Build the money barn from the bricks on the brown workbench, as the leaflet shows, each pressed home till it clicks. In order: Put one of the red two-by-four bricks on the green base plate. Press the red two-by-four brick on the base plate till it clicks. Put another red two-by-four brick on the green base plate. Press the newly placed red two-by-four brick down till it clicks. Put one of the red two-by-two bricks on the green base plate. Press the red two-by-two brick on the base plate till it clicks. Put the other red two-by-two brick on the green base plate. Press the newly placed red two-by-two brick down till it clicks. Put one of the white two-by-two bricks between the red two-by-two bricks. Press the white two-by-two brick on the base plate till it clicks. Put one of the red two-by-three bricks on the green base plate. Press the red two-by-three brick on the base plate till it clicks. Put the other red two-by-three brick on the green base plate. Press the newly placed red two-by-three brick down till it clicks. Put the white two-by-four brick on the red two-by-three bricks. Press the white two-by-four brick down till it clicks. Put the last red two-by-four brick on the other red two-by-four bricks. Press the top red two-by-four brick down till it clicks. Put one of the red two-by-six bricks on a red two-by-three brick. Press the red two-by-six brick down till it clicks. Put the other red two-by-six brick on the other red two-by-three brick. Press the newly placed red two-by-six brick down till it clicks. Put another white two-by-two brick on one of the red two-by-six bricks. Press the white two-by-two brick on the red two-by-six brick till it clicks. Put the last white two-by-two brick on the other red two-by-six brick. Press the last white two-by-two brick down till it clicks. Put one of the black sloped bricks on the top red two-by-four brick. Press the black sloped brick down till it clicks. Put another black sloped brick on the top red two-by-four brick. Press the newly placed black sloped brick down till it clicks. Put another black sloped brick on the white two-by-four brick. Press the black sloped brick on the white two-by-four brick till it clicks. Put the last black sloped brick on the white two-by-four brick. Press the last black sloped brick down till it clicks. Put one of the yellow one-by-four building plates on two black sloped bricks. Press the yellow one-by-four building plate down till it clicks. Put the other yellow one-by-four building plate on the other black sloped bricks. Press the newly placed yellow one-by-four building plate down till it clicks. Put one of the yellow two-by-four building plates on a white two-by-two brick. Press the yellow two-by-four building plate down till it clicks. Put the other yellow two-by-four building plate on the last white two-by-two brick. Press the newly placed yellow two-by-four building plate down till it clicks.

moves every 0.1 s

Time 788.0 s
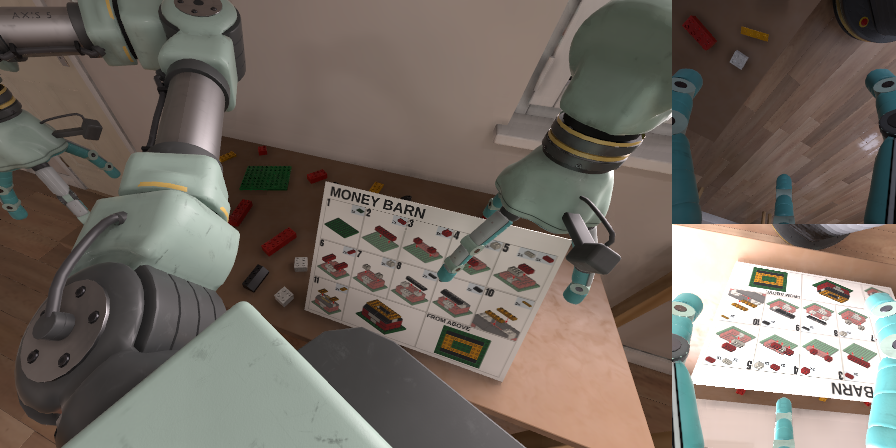C547 R551573298500600500426500567142t500418647i571541647m429541647e600510247 L389580333500600500574500433142t500582647i571459647m429459647e455528353 E542547

R500499498 L500499498
B499501503
B497504510
B494509520
L498499499 B491513531
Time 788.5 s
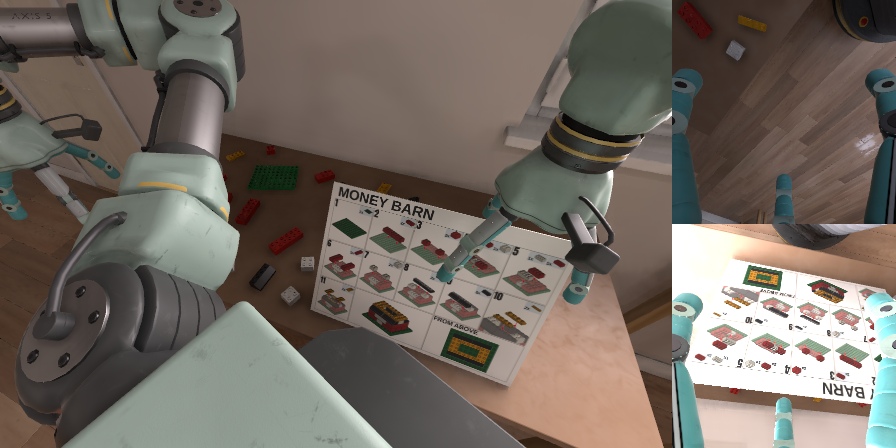C547 R551573298500600500426500567142t500418647i571541647m429541647e599510246 L389580333499600500574500433142t500582647i571459647m429459647e456528354 E542547

B487517542
B484521552
B481525561
B478528569
B476530575
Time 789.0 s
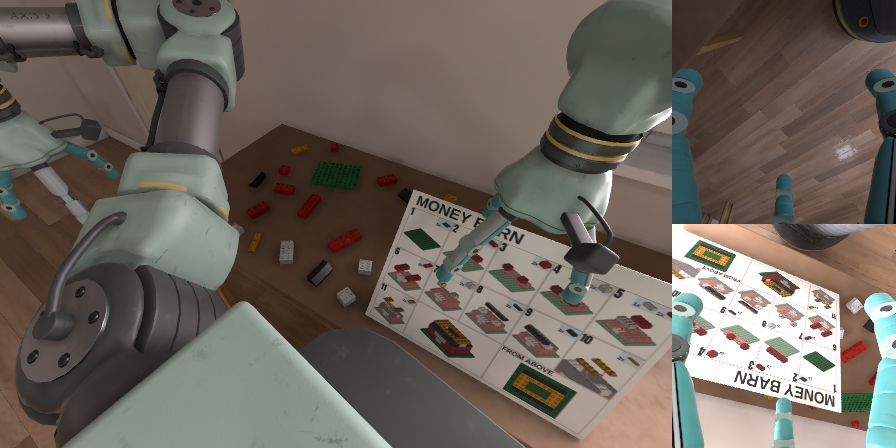C547 R551573298500600500426500567142t500418647i571541647m429541647e601510244 L389580333500600500574500433142t500582647i571459647m429459647e460528353 E542547

B474532580
B473533584
B472534587
B472535588
B472535588
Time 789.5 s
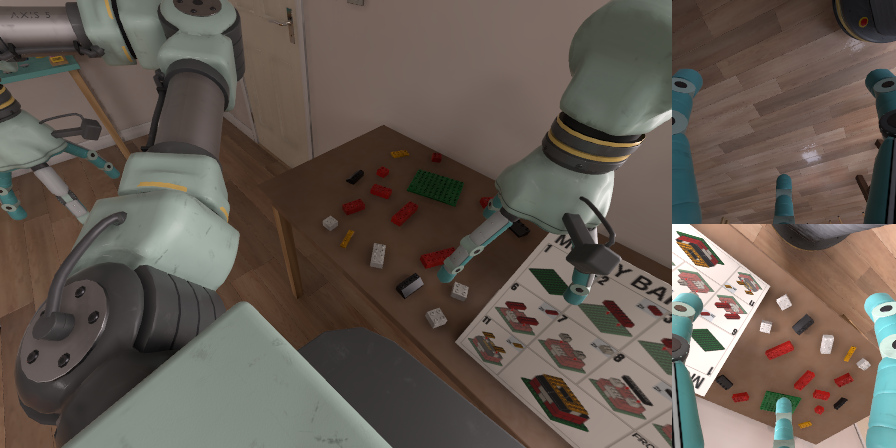C547 R551573298500600500426500567142t500418647i571541647m429541647e603510243 L389580333500600500574500433142t500582647i571459647m429459647e461528353 E542547

B472534587
B473533584
B475531579
B477529572
B479526565
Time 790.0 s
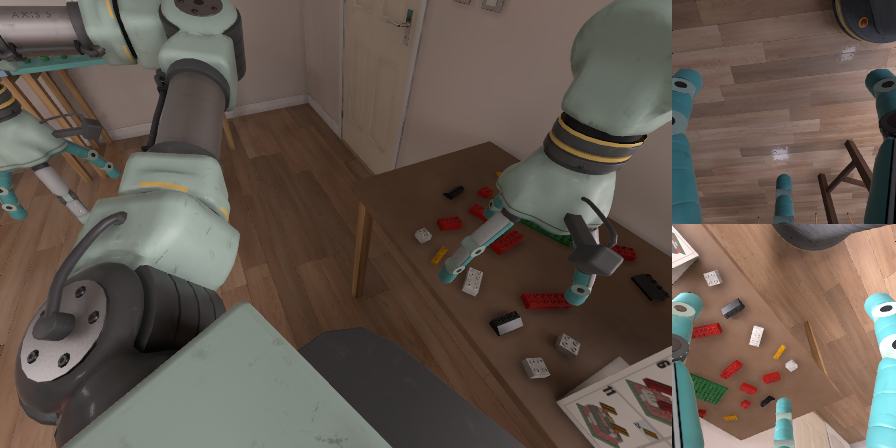C547 R552573298500600500426500567142t500418647i571541647m429541647e603510244 L390580333500600500574500433142t500582647i571459647m429459647e461528353 E542547

B482523557
B485520549
B488516539
B491512528
B495507517
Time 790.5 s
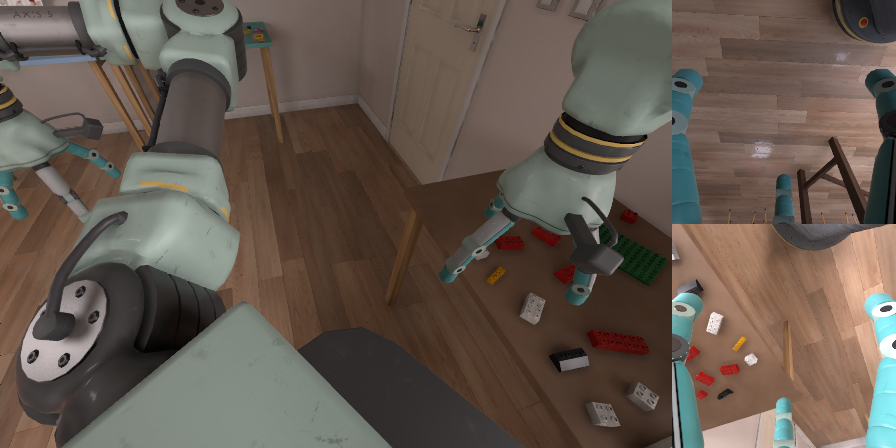C547 R552573298500600500426501567142t500418647i571541647m429541647e602510246 L390580333500600500574500433142t500582647i571459647m429459647e458528353 E542547

B499502508
B504498508
B509495515
B516493527
B522491538
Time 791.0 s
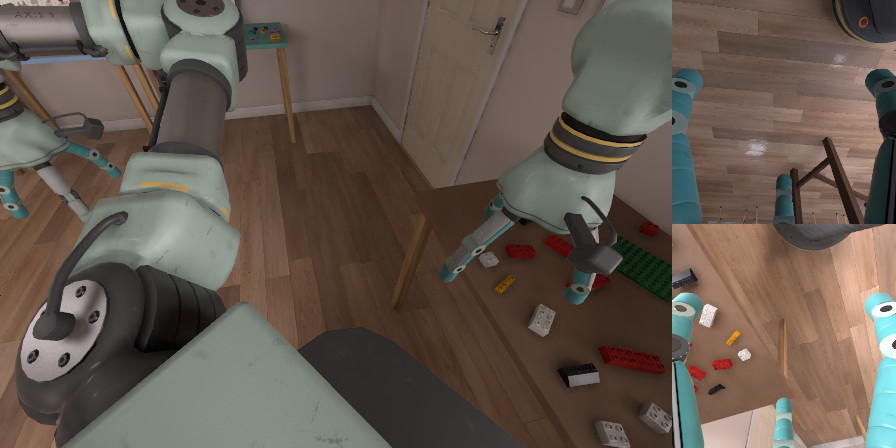C547 R552573298500600500426500567142t500418647i571541647m429541647e600510246 L390580333500600500574500433142t500582647i571459647m429459647e457528354 E542547

B528489548
B533486557
B538484565
B542483572
B546483578
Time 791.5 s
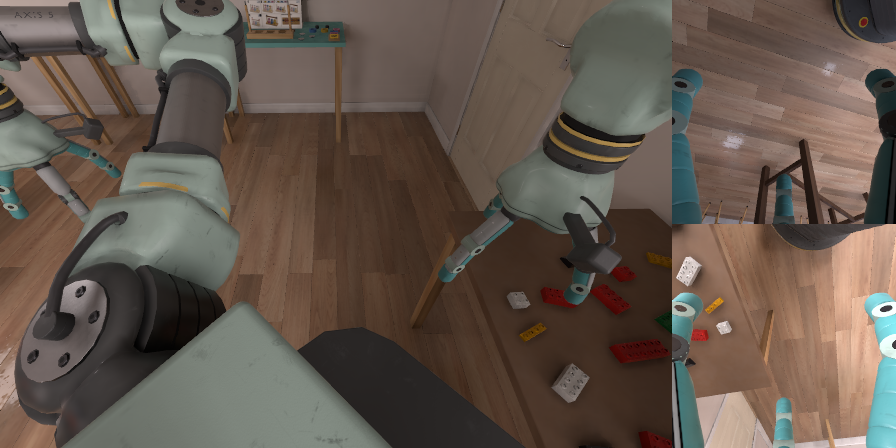C547 R552573298500600500426500567142t500418647i571541647m429541647e598510244 L390580333500600500574500433142t500582647i571459647m429459647e457528354 E542547

B549482583
B551481586
B551481588
B551481588
B551481587
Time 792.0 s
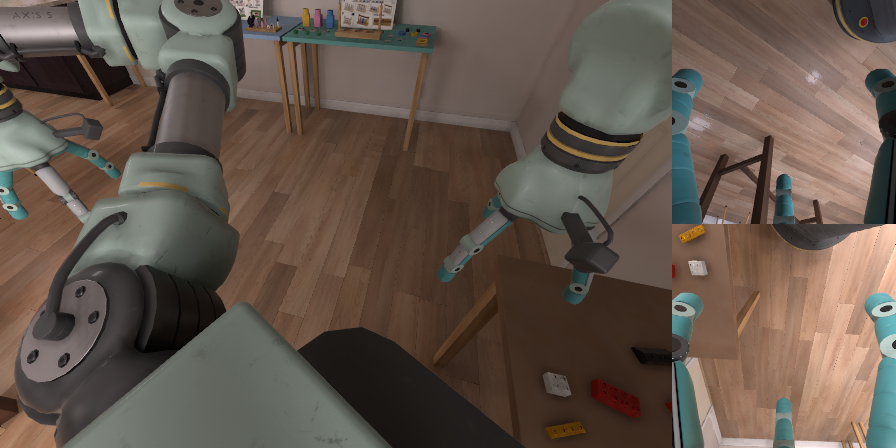C547 R551573298500600500426500567142t500418647i571541647m429541647e598510243 L389580333500600500574500433142t500582647i571459647m429459647e456528353 E542547

B549481584
B547482581
B544483575
B540484569
B535486561
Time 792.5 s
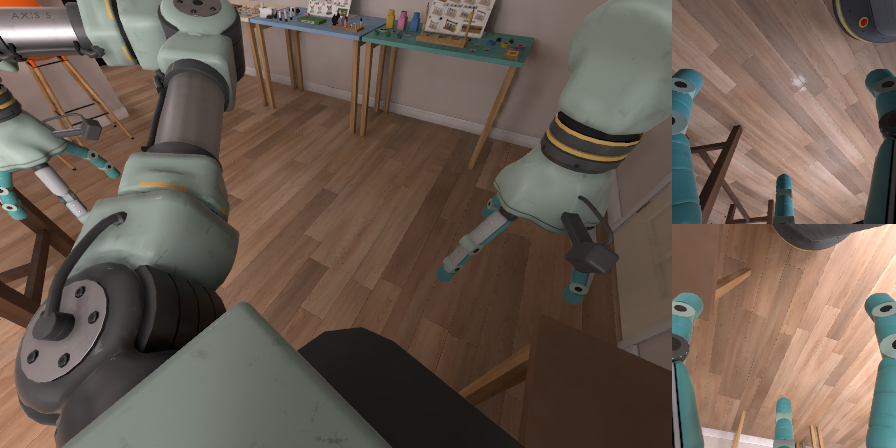C547 R551573298500600499426500567142t500418647i571541647m429541647e598510244 L389580333500600500574500433142t500582647i571459647m429459647e455528353 E542547

B530488552
B525490542
B518492532
B512494522
B506497511
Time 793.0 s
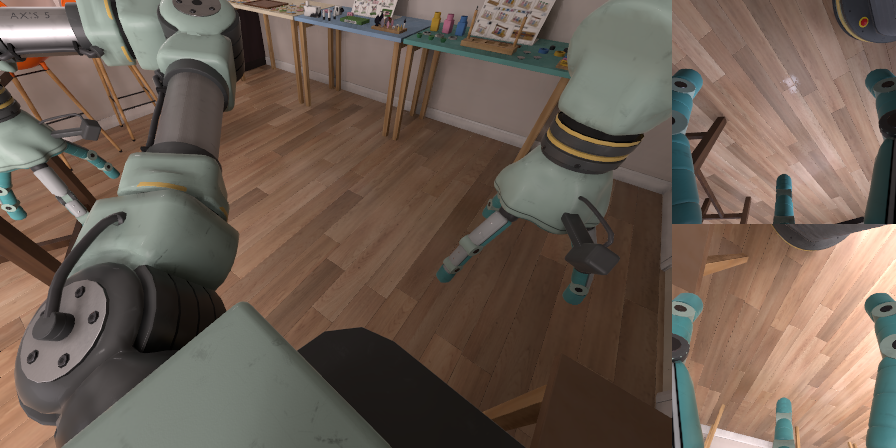C547 R551573298500600500426500567142t500418647i571541647m429541647e599510246 L389580333500600500574500433142t500582647i571459647m429459647e454528353 E542547

hold
hold
hold
hold
hold
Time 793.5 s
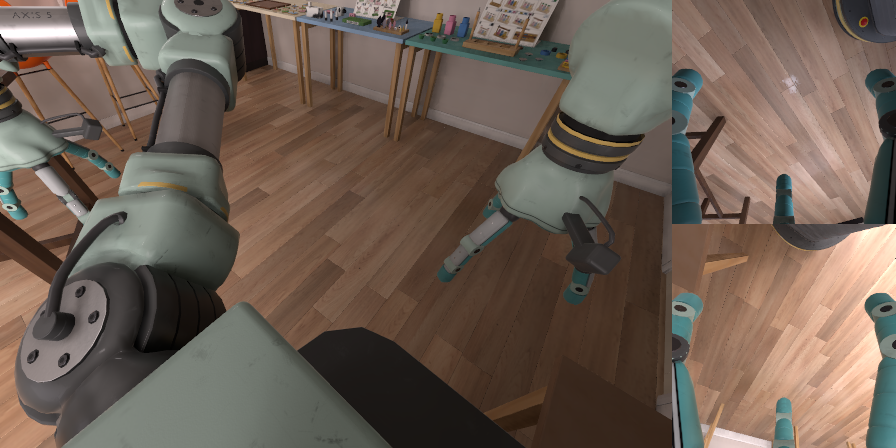C547 R551573298500600500426500567142t500418647i571541647m429541647e600510247 L389580333500600500574500433142t500582647i571459647m429459647e456528353 E542547

hold
hold
hold
hold
E491500
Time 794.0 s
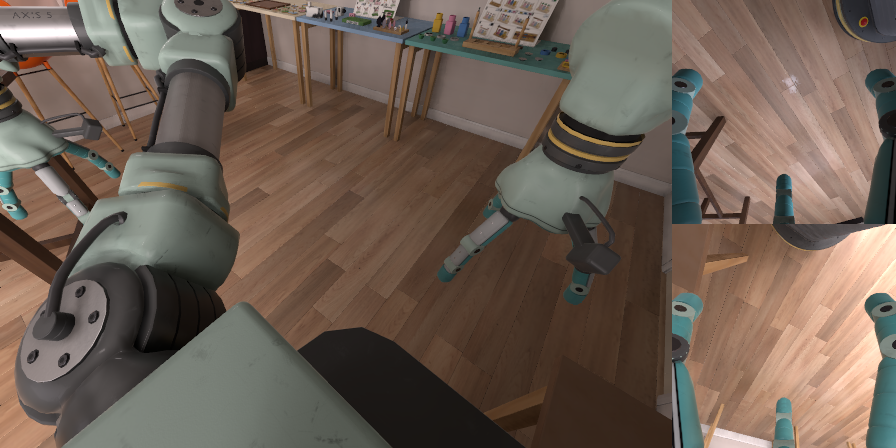C547 R551573298500600500426500567142t500418647i571541647m429541647e600510247 L389580333500600500574500433142t500582647i571459647m429459647e455528353 E542547

E473500
E447500
E417500
E389500
E364500
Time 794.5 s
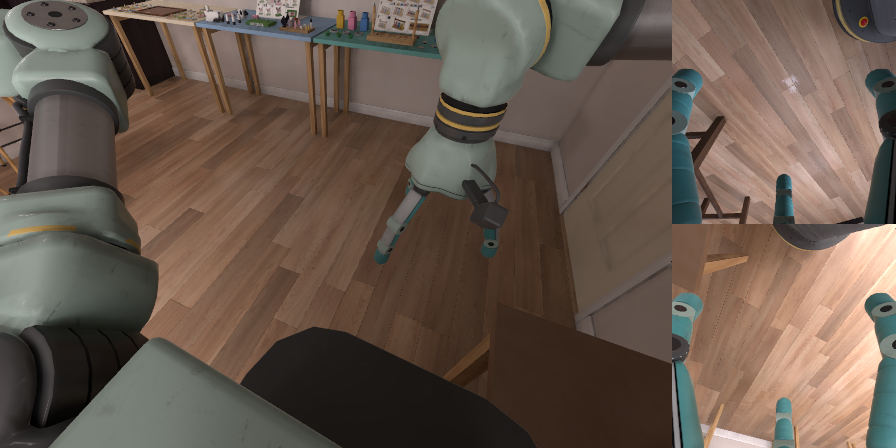C547 R524573312500600500408500539142t500418647i571541647m429541647e587510280 L360580291500600500592500461142t500582647i571459647m429459647e416528332 E522547

E343500
E328500
E319500
E316500
E319499
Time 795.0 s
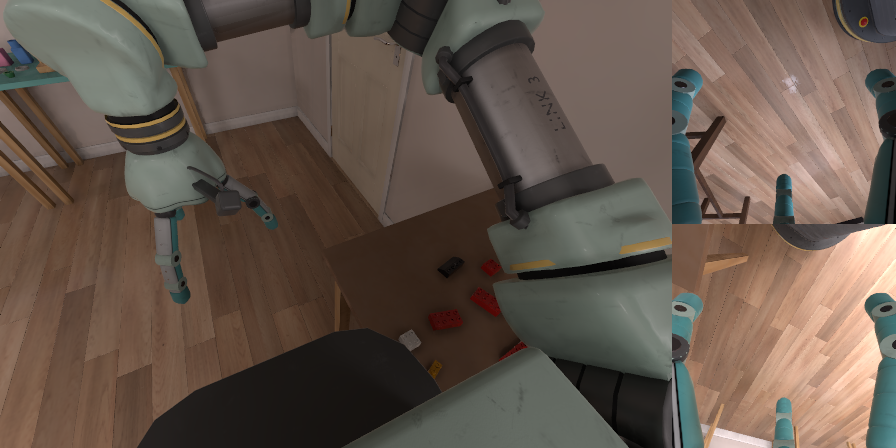C547 R449573302500600500411500454142t500418647i571541647m429541647e514510330 L360580162500600500589500546142t500582647i571459647m429459647e364528231 E472547

E328499
E343500
E364500
E390500
E420500
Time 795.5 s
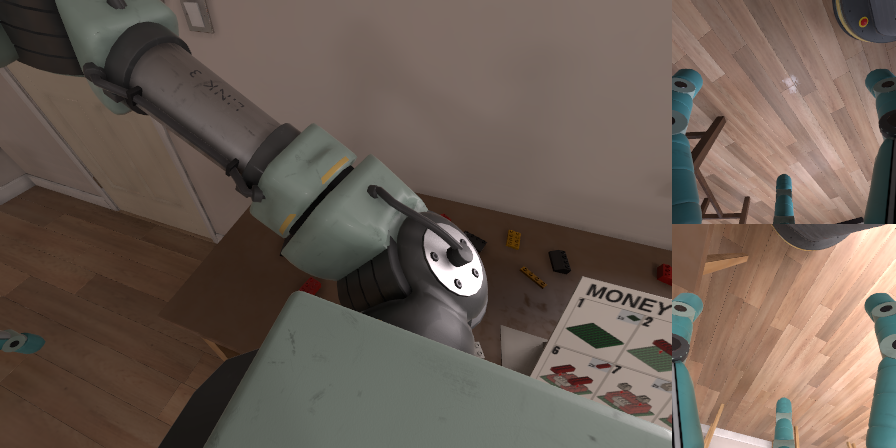C547 R411573250500600500466500406142t500418647i571541647m429541647e440510314 L440580087500600500534500594142t500582647i571459647m429459647e396528140 E429547

E451500
hold
hold
hold
hold
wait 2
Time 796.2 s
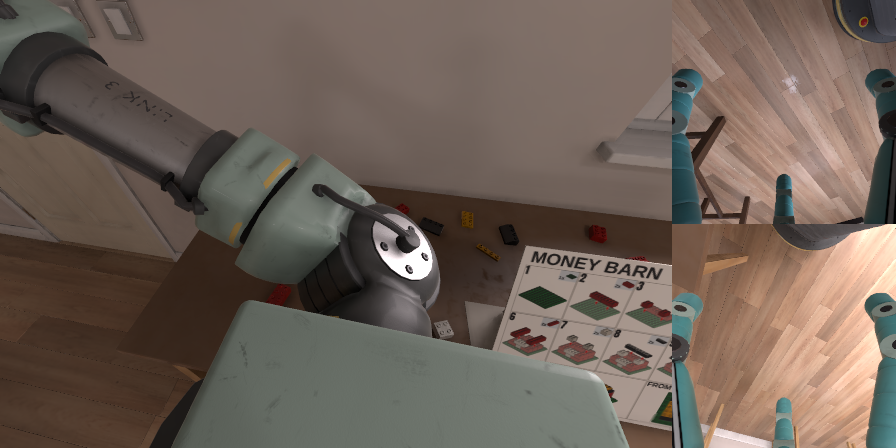C547 R409574239500600500478500403142t500418647i571541647m429541647e429510306 L458580081500600500522500597142t500582647i571459647m429459647e408528128 E422547

R506493511500497500500t500503500i497499500m503499500
R512488522500493500500t500512500i490494500m510494500
R521490541500486500500i490494500m510494500
R529497555500480500500t500510499i491495499m509495499
R534506566500475500500t500507499i491495499m509495499
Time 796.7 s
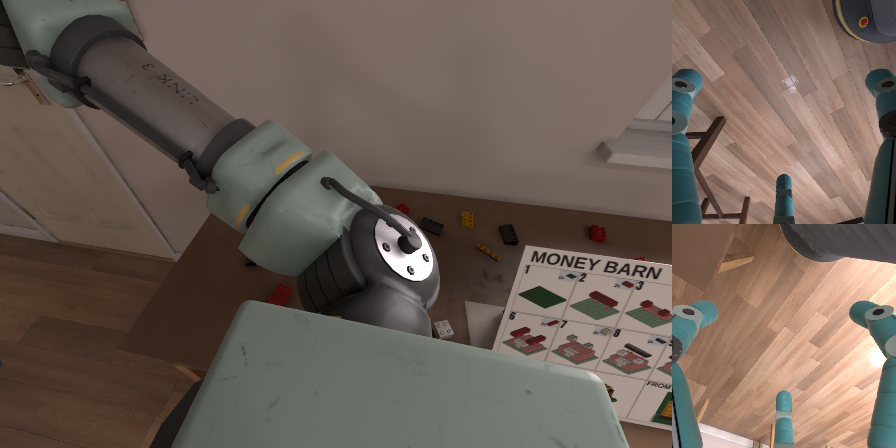C547 R415571252500600500494500400121t500431646i559534647m441534647e435508317 L458580081500600500522500597142t500582647i571459647m429459647e408528128 E422547

R537512571500472500500t500506500i490495500m510494500
R537517571500470500500t500505500i490494500m510494500
R537520570500470500500t500506500i489494500m511494500
R536522569501470500500t500507500i490494500m510494500
R536524569501471500500t500508500i490494500m510494500
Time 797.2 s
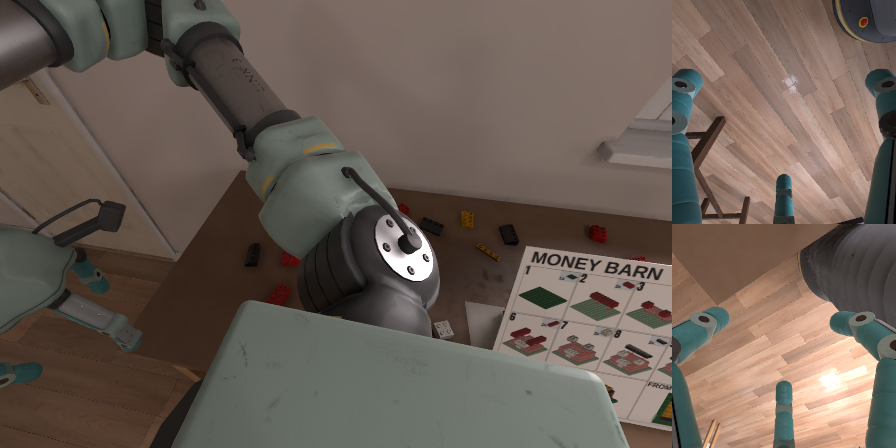C547 R430579280499600500535500407091t500441646i544526647m456525647e452515344 L458580080500600500522500597142t500582647i571459647m429459647e408528128 E422547

R536525569501471500500t500509500i490494500m511494500
R536527568501471499500t500509500i490494500m510494500
R536529567501470499500t500509500i495497500m505497500e572531545
R535530567501470500500t500511500i496497500m504497500
R534532566500470500500t500512500i496498500m503498500
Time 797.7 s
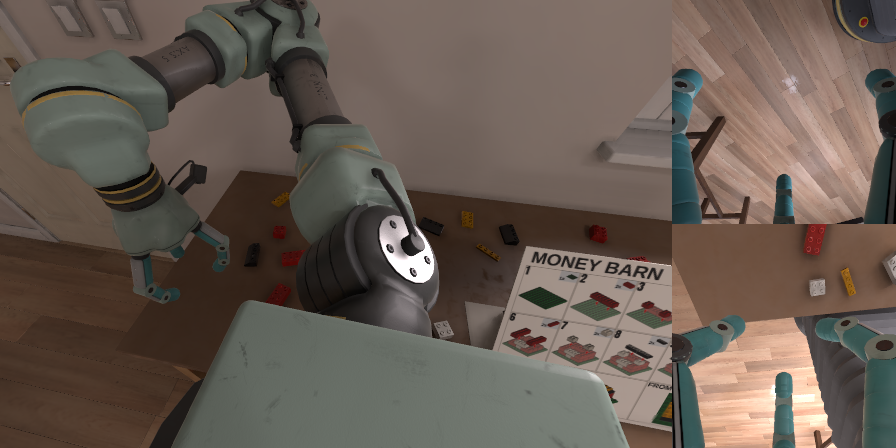C547 R444591308500600500571500429066t500456646i534519647m466519647e481528365 L457580080500600500522500597142t500582647i571459647m429459647e408528128 E422547

R534534565501470500500t500502500m504498499
R534536564501470500500t500509498i485492496m515492496
R533538563501470500500t500502500i499499500m501500500
R532541562501470500500t500510498i491495497m508495498
R531544560501470500500t500501501i506503502m494504502
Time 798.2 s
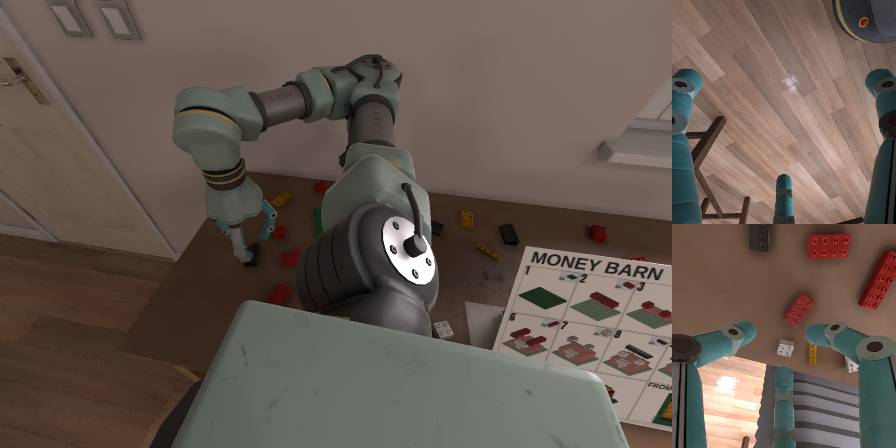C547 R458607334499600499594500465046t500466645i525515645m475515645e515550371 L457580080500600500522500597142t500582647i571459647m429459647e407528128 E422547

R529548558502470500500
R527551554502471500500
R524554547502471500500
R519553537501473500500
R513547525501478500500m499500500e513498496
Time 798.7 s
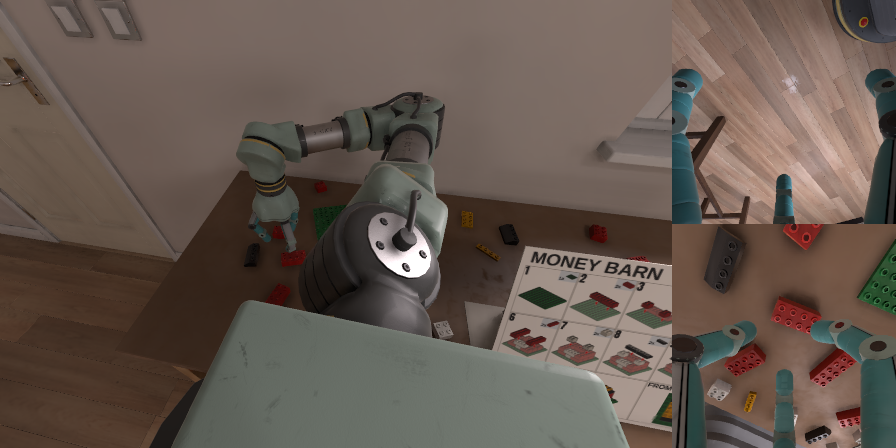C547 R468629354500600499600500506055t500464646i530517647m470518647e536564366 L457580080500600500522500597142t500582647i571459647m429459647e407528128 E422547

R508538514501484500500e502493500
R504523506e498491502
R502511502e498497501
Re499498501
hold
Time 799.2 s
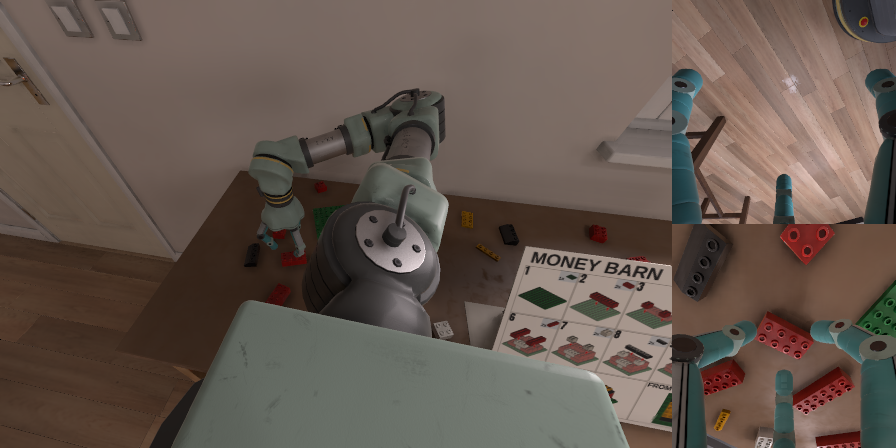C547 R469637356500600500599500516055t500464646i531518647m469518647e537562366 L457580080500600500522500597142t500582647i571459647m429459647e407528128 E422547

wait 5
R501498500
hold
hold
R501498499
hold
hold
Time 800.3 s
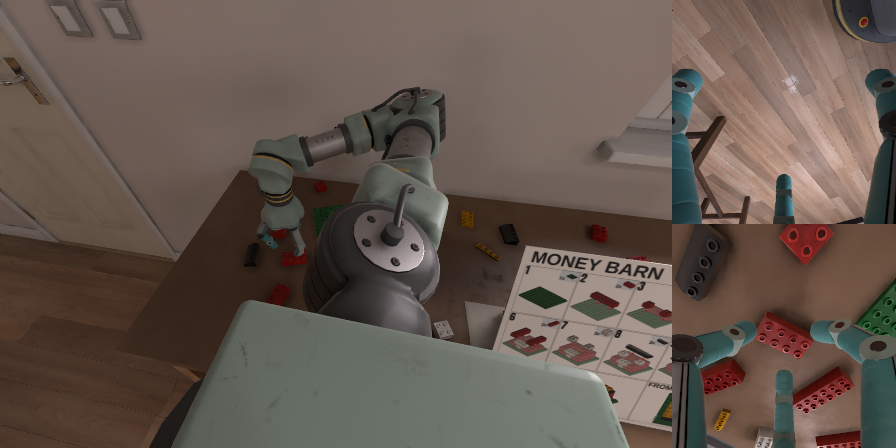C547 R469637356500600500599500516055t500464646i531518647m469518647e537562366 L457580080500600500522500597142t500582647i571459647m429459647e407528128 E422547

hold
R500500496
R500502493
R500503490
R500505489e494495503
R500514492e490490505
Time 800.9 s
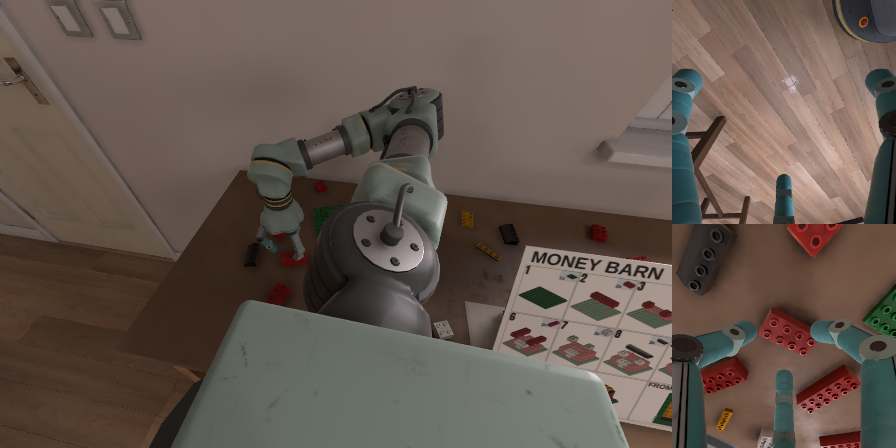C547 R469638354500600500599500516055t500464646i531518647m469518647e536561366 L457580080500600500522500597142t500582647i571459647m429459647e407528128 E422547

R501523496
R501526499
R501522499
R501513499
hold
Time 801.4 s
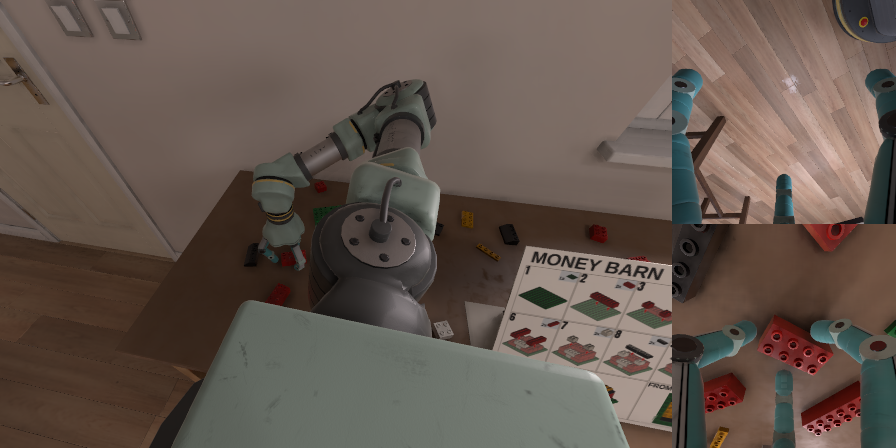C547 R469647352500600500599500516055t500464646i531518647m469518647e531559368 L457580080500600500522500597142t500582647i571459647m429459647e407528128 E422547

R501501500
hold
hold
Rt500510500i491495500m508495500
Rt500513500
Ri491495500m509495500
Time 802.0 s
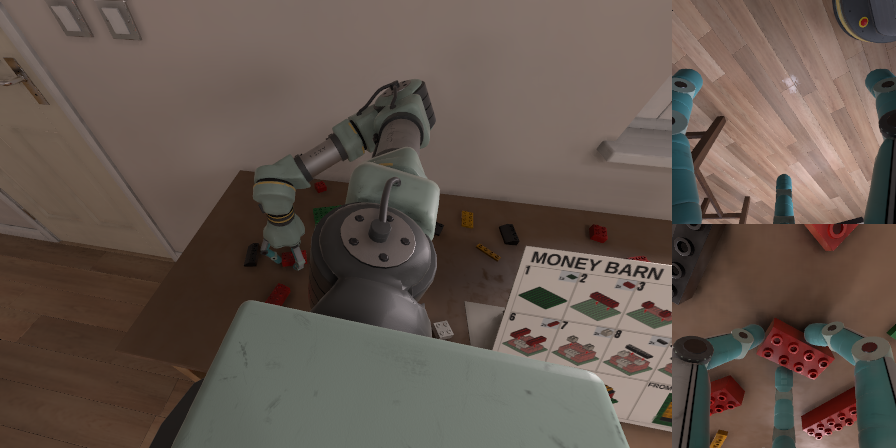C547 R469648352500600500599500516039t500474647i524514647m475514647e531559368 L457580080500600500522500597142t500582647i571459647m429459647e407528128 E422547

Ri494497500m506496500
hold
Rt500502500i495497499m507496499
Rt500503499i493496497m510495498
Rt500504499i491495496m512495497
Rt500505499i489495496m513494496
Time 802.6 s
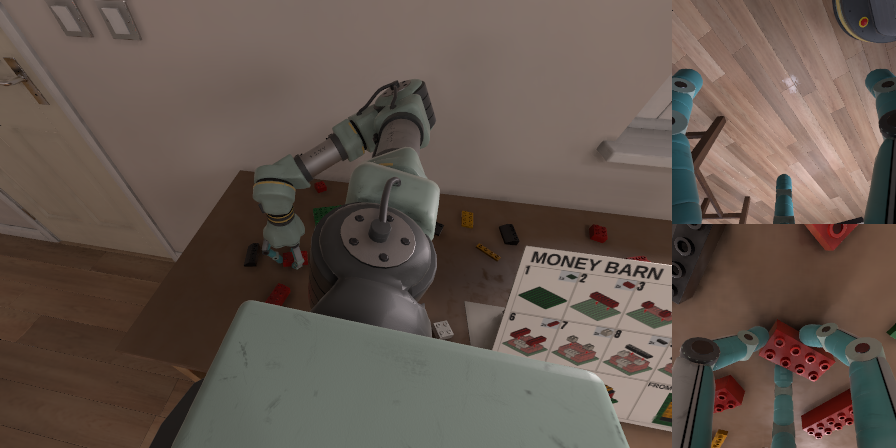C547 R469647352500600500599500516033t500476647i522511647m479512648e531559368 L457580080500600500522500597142t500582647i571459647m429459647e407528128 E422547

Rt500506498i488496494m514494494
Rt500507497i486497494m513495494
hold
hold
hold
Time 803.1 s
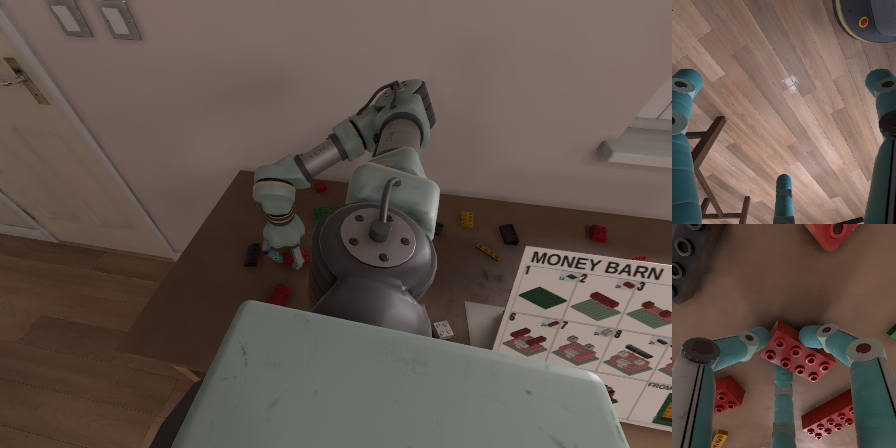C547 R469647352500600500599500516032t500477647i521512647m479512647e531559368 L457580080500600500522500597142t500582647i571459647m429459647e407528128 E422547

R501484500
R503470502
R515462516
R532465532
R547477548
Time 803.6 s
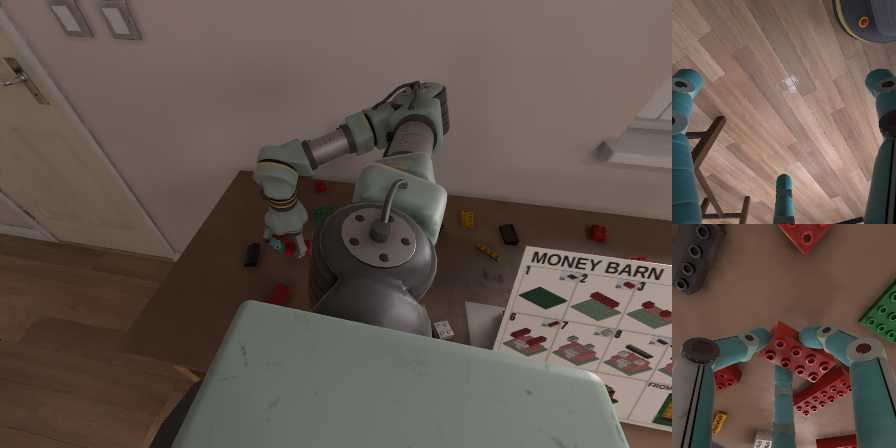C547 R473638357500600500599500516032t500477646i521512647m479512647e540559365 L457580080500600500522500597142t500582647i571459647m429459647e407528128 E422547

R555489556e552500474
R553502555
R546511548
R531519532
R517523517
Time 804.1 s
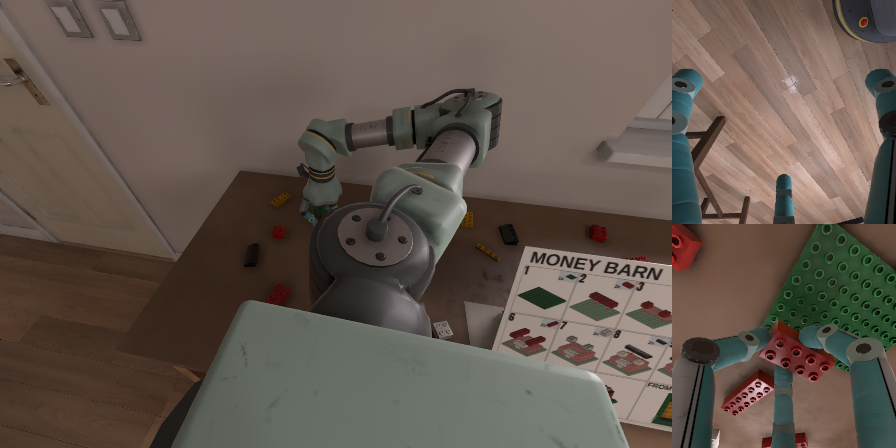C547 R492638377500600499599500516032t500477646i521512647m479512647e556559356 L457580080500600500522500597142t500582647i571459647m429459647e407528128 E422547

R506518505501499500500
hold
R501502499
hold
hold
